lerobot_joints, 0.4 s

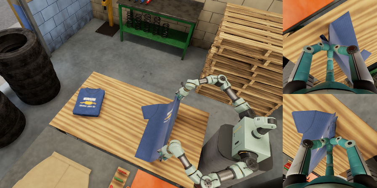R joints 110 42 -107 81 -111 91 10, 626 -297 236, 26 0 -97, -97 0 -26, 3, tips 0 -10 144, 7 5 143, -9 4 143. L joints 95 44 -80 80 -135 112 -1, 625 311 237, 26 0 -97, 97 0 26, 1, tips 0 9 142, 8 -4 141, -6 -3 141. Torso joints 350. Base. Camera 681 802 1604, 18 -58 -80, -94 -34 4
{"right_j1.pos": 110.0, "right_j2.pos": 41.8, "right_j3.pos": -107.3, "right_j4.pos": 80.6, "right_j5.pos": -111.4, "right_j6.pos": 91.5, "right_j7.pos": 10.2, "right_grip.pos": 2, "right_thumb_x.pos": 0.0, "right_thumb_y.pos": -10.2, "right_thumb_z.pos": 143.6, "right_index_x.pos": 7.2, "right_index_y.pos": 4.5, "right_index_z.pos": 142.7, "right_middle_x.pos": -8.5, "right_middle_y.pos": 4.0, "right_middle_z.pos": 142.8, "left_j1.pos": 94.6, "left_j2.pos": 43.6, "left_j3.pos": -79.8, "left_j4.pos": 79.8, "left_j5.pos": -134.6, "left_j6.pos": 111.8, "left_j7.pos": -0.8, "left_grip.pos": 1, "left_thumb_x.pos": 0.0, "left_thumb_y.pos": 8.9, "left_thumb_z.pos": 142.2, "left_index_x.pos": 8.3, "left_index_y.pos": -4.4, "left_index_z.pos": 141.4, "left_middle_x.pos": -6.5, "left_middle_y.pos": -3.3, "left_middle_z.pos": 141.0, "t1.pos": 349.8, "forward.pos": 0.0, "left.pos": 0.0, "turn_left.pos": 0.0}

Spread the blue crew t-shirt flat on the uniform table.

{"right_j1.pos": 110.4, "right_j2.pos": 41.7, "right_j3.pos": -107.3, "right_j4.pos": 80.5, "right_j5.pos": -111.3, "right_j6.pos": 91.8, "right_j7.pos": 10.0, "right_grip.pos": 21, "right_thumb_x.pos": 0.0, "right_thumb_y.pos": 15.7, "right_thumb_z.pos": 125.5, "right_index_x.pos": -23.6, "right_index_y.pos": -13.4, "right_index_z.pos": 113.9, "right_middle_x.pos": 23.4, "right_middle_y.pos": -12.8, "right_middle_z.pos": 113.9, "left_j1.pos": 95.2, "left_j2.pos": 43.5, "left_j3.pos": -80.2, "left_j4.pos": 79.6, "left_j5.pos": -134.3, "left_j6.pos": 111.9, "left_j7.pos": -1.0, "left_grip.pos": 17, "left_thumb_x.pos": 0.0, "left_thumb_y.pos": -13.3, "left_thumb_z.pos": 126.6, "left_index_x.pos": -20.3, "left_index_y.pos": 11.7, "left_index_z.pos": 115.5, "left_middle_x.pos": 20.6, "left_middle_y.pos": 12.0, "left_middle_z.pos": 115.8, "t1.pos": 386.7, "forward.pos": 0.0, "left.pos": 0.2, "turn_left.pos": 0.0}
